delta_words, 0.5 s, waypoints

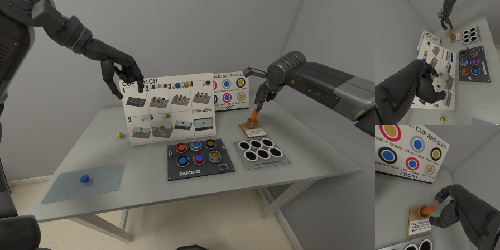R 313 322 496, 0 100 0, 39 0 92, 48, tips 15 15 125, 23 79 126, 6 77 126, -10 41 66, -22 39 60. L -179 159 349, 0 100 0, -78 0 -62, 28, tips 15 -17 124, 15 -77 126, 6 -43 74, -10 -40 66, -21 -39 60. Base. Camera 461, -3 65 76, 100 4 0

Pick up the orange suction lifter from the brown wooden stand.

R right 1 down 49 away 3 ccw 1 close 18t500509500i500489500m500489500r500499500l500500501 L right 0 cw 1t500500500i500500500m500500500r500500500l500500500 B500500500
